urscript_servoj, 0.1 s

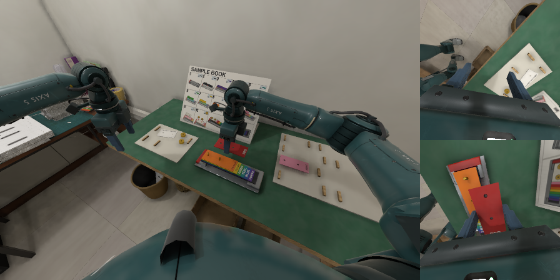R joints 75 35 -73 97 -102 99 5, 476 -147 979, 0 0 -100, 81 -59 0, 54. L joints 94 43 -91 88 -87 92 -53, 515 224 1031, 0 0 -100, 99 -14 0, 80. Torso joints 433. Base. Camera 111 -13 1365, 72 -11 -68, -16 -99 0
servoj([1.3009, 0.6152, -1.2725, 1.6960, -1.7764, 1.7303, 0.0907]) # right
rq_move(130) # right
servoj([1.6456, 0.7454, -1.5795, 1.5398, -1.5164, 1.6101, -0.9186]) # left
rq_move(69) # left
set_torso([0.433])
set_base([0.000, 0.000, 0.0000])

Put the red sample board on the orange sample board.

servoj([1.3060, 0.5291, -1.2839, 1.6864, -1.7851, 1.7392, 0.1697]) # right
rq_move(153) # right
set_base([0.000, 0.000, -0.0001])
